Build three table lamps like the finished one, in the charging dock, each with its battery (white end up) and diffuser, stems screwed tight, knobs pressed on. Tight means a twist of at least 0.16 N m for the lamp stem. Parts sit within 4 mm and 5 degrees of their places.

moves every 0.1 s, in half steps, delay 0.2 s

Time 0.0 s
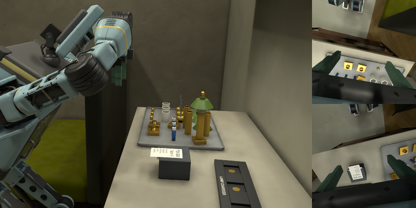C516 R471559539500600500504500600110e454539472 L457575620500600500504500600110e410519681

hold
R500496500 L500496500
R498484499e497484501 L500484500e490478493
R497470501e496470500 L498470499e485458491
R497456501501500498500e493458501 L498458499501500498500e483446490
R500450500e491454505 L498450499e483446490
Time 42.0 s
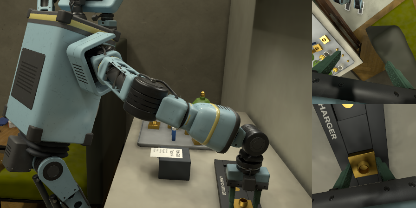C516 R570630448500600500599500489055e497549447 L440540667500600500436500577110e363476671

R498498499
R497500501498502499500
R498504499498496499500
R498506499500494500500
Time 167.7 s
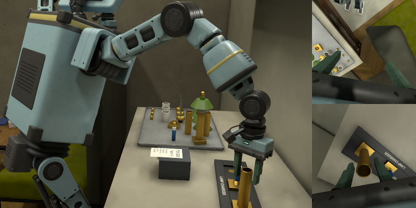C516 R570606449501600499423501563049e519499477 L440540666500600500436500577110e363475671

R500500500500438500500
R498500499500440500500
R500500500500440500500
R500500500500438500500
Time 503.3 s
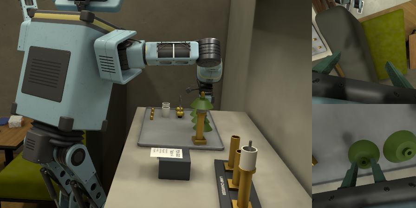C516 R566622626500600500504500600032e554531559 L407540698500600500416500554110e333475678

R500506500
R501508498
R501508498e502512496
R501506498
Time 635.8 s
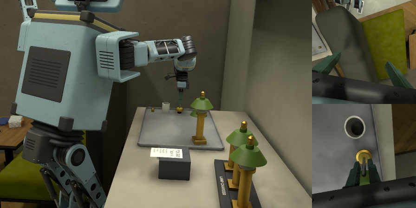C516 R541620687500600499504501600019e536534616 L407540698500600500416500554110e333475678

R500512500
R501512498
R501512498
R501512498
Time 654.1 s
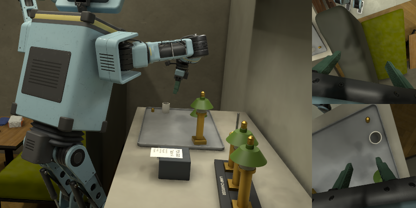C516 R529601676483599500516503599057e545527602 L407540698500600500416500554110e333476678

R472508538501490487500e459462551
R481508531501490487500e461468546
R488504525501492487500e465472537
R493498521502494490500e469474528
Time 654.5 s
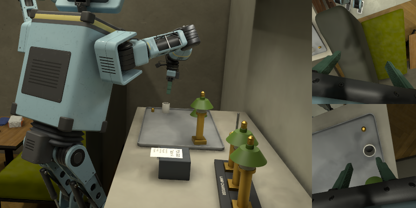C516 R522604684493600499508502600057e536520614 L407540698500600500416500554110e333476678

R493502515502496492500
R498500510501498494500e483488514
R500502504
R501498503
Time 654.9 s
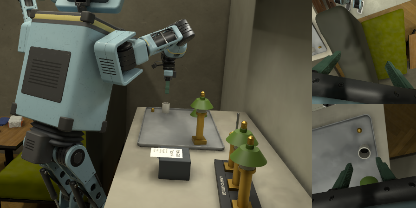C516 R521604687499600500504501600057e531516619 L407540698500600500416500554110e333476678

hold
hold
R500506500
R500516500e507514499
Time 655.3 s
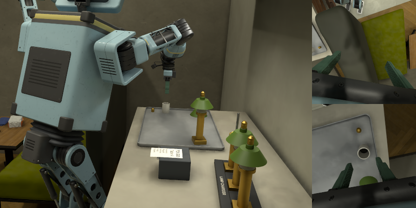C516 R521604688500600500504500600057e530515619 L407540698500600500416500554110e333476678

R500526500500498500500e512528499
R500532500e512536497
R500530504503500499500e510536498
R498542499e509542500
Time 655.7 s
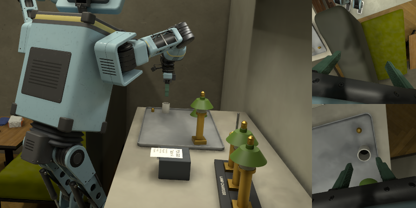C516 R521609688500600500503500600057e532520619 L407540698500600500416500554110e333476678

R498538499
R500528500500500500503
R498522499
R498516499
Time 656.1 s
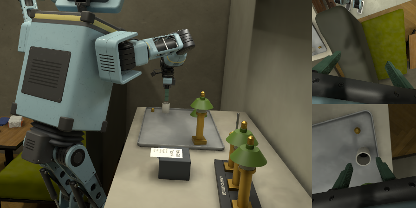C516 R521616688500600500504500600057e533527620 L407540698500600500416500554110e333476678

R500508500501500498496
hold
hold
hold
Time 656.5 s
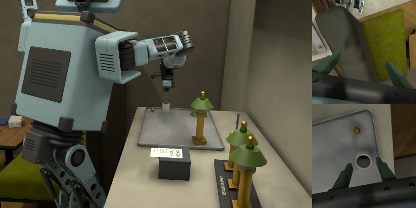C516 R521619688501600500504500600056e533528620 L407540698500600500416500554110e333476678

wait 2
R500502500
R500508500
R500512500
R500512500
R500512500
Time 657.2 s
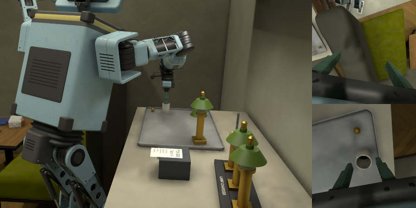C516 R521620688501600500504500600056e533529620 L407540698500600500416500554110e333476678

R499512497
R499512497499500502500
R500512500
R499512502
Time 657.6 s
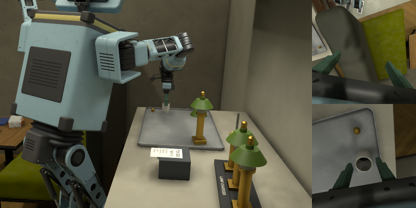C516 R521622687500600500504500600056e533531621 L407540698500600500416500554110e333476678

R499512502
R500512500
R501512498
R501512498
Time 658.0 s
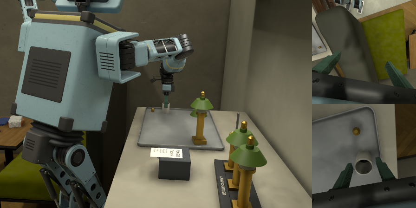C516 R520625688500600500504500600056e532533621 L407540698500600500416500554110e333476678

R500512500
R500512500
R501512498
R501510498
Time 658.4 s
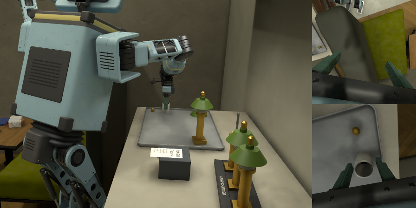C516 R520628688500600500504500600056e532534621 L407540698500600500416500554110e333476678

R500508500
hold
R500500500
hold
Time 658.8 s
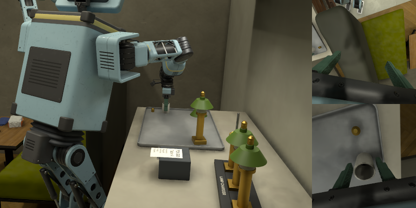C516 R521629687500600500504500600056e532536622 L407540698500600500416500554110e333476678

R500500500500500500496
R500500500
R500500500500500500496
hold
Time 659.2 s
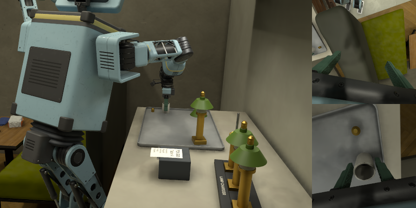C516 R521629687500600500504500600052e532535622 L407540698500600500416500554110e333476678

R500500500500500500496
hold
R500500500500500500496
hold
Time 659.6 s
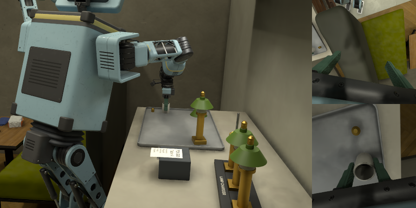C516 R521629687500600500504500600045e532535622 L407540698500600500416500554110e333476678

R500500500500500500496
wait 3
R500488500500502500500
R499472502500506500500
R501454503500510500500
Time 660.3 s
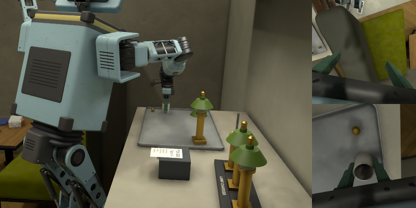C516 R521628687500600500504500600042e532535621 L407540698500600500416500554110e333476678

R501444498500512500500
R503428497500514500500
R506416492499518502500
R517412477499520502500e517440464
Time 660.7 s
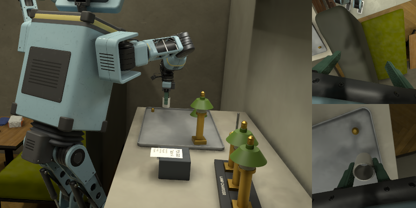C516 R521616687500600500513500599042e534528619 L407540698500600500416500554110e333476678

R529420456500520500500
R543436441498522499500e537464429
R553450430500522500500
R559468421499522502500
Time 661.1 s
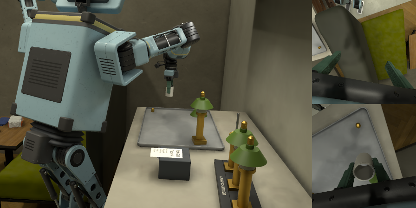C516 R527599679500600500528500596042e539517608 L407540698500600500416500554110e333476678

R560476418497522501500
R558480419498522499500e538516409
R557482421500522500500
R559482420500520500500
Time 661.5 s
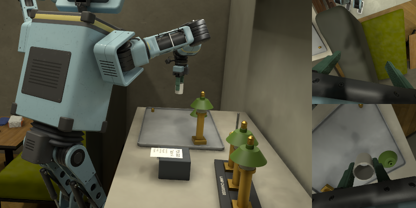C516 R540593662500600500544500590042e548516588 L407540698500600500416500554110e333476678

R561476420498520499500
R557478421498522499500e512518417
R556480422498522499500
R561478420500522500500
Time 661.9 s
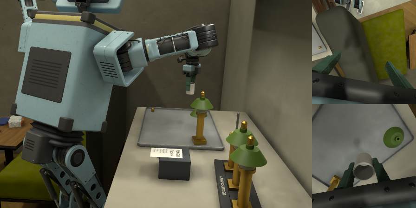C516 R552589645500600500558500582042e552519569 L407540698500600500416500554110e333476678

R561476420500522500500
R560478418498522499500
R558478417497520501500
R558480417500520500500
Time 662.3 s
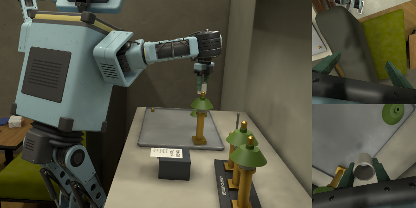C516 R565584627500600500570500571042e552524551 L407540698500600500416500554110e333476678

R556480418500522500500
R551478414498522499500
R545478413498522499500
R539478410498522499500
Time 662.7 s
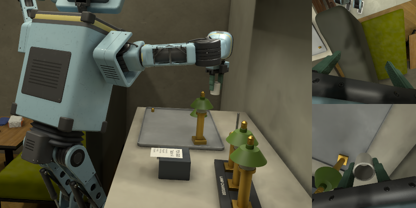C516 R577579609499600500581500559042e549530537 L407540698500600500416500554110e333476678

R531478409500522500500
R521478406500522500500
R514480403497520501500
R506480401498520499500
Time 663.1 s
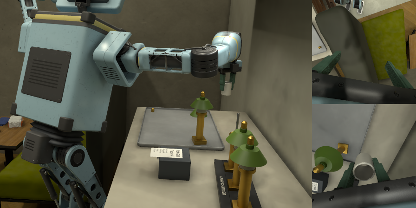C516 R584574589500600501589500545042e545538525 L407540698500600500416500554110e333476678

R500480401498522499500e465530446
R494482400500522500500
R489486400497522501500e460516448
R485488400497522501500e454504448 Le502502501
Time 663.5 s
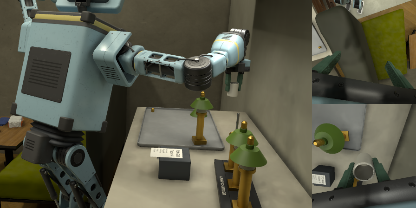C516 R585570567500600501595500530042e537545514 L407540698500600500416500554110e333476678

R485486400498520499500e446490444
R485490400500520500500e444484445
R485494400500522500500e439476445
R485498398499522502500e439468452
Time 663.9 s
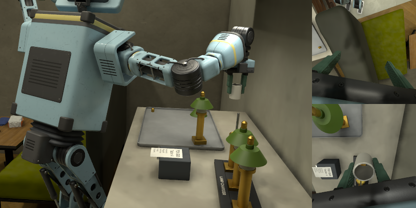C516 R582568545500600500599500514042e526544502 L407540698500600500416500554110e333475678

R487496404500520500500e439458456
R488500413498518499500e444458465
R489496424501516498500e449456472
R490500436500514500500e460460481
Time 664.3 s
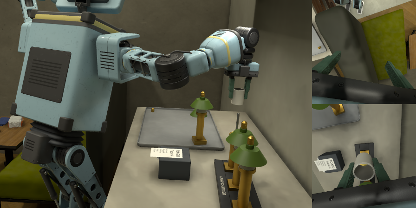C516 R579567525500600500600500499042e513536493 L407540698500600500416500554110e333476678

R493500448500512500500e468466487
R495500463500508500500
R497500474500506500500e486482496
R500500487
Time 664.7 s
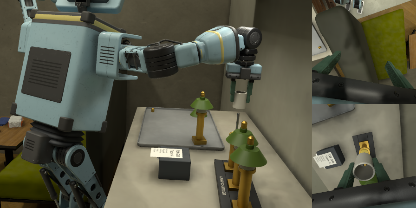C516 R577567513500600500600500490042e506529489 L407540698500600500416500554110e333476678

hold
R500500500
hold
R500502500
R499508502e498494499
R499514502
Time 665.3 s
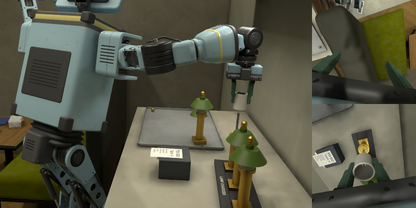C516 R577567511500600500599500489042e505528489 L407540698500600500416500554110e333476678

R500522500e494484499
R500532500
R499542497
R501548498
